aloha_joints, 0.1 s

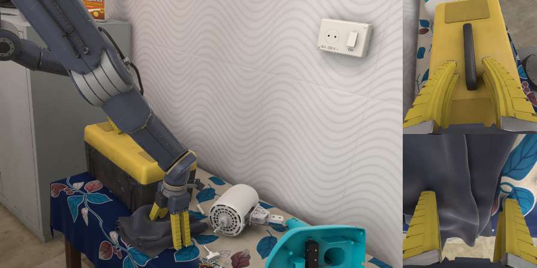R joints 31 12 -64 28 71 -51 27, 505 -230 10, 0 9 -100, -1 -100 -9, 110. L joints 19 11 -12 57 93 -87 109, 554 119 199, 6 -76 -64, -100 -8 0, 47. Camera -18 -1025 695, 57 74 -37, 81 -58 8
[0.339, 0.193, -0.217, 1.000, 1.614, -1.525, 1.908, 0.43, 0.548, 0.207, -1.121, 0.480, 1.241, -0.883, 0.478, 1.00]

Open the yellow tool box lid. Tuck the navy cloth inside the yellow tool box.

[0.339, 0.193, -0.217, 1.001, 1.614, -1.525, 1.909, 0.34, 0.548, 0.208, -1.121, 0.484, 1.239, -0.881, 0.481, 0.64]
